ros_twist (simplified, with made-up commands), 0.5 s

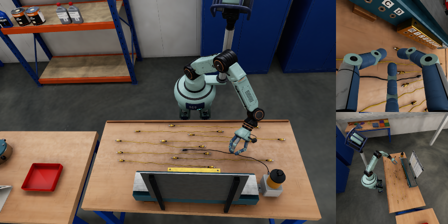R 548 214 109, 65 -50 -58, -35 -87 36, 23, tips 0 -19 147, 17 9 146, -17 10 147. Base. Camera 1204 -18 1310, -62 -11 -78, -6 99 -10

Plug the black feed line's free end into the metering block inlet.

twist: {linear: {x: -0.047, y: -0.186, z: -0.013}, angular: {x: 0.08, y: 0.09, z: -0.56}}
gripper: {position: 0.023}
thumb: {thumb_x: 0.000, thumb_y: 0.000, thumb_z: 0.000}
index: {index_x: 0.000, index_y: 0.000, index_z: 0.000}
middle: {middle_x: 0.000, middle_y: 0.000, middle_z: 0.000}
cmd_vel: {linear: {x: 0.000, y: 0.000}, angular: {z: 0.000}}
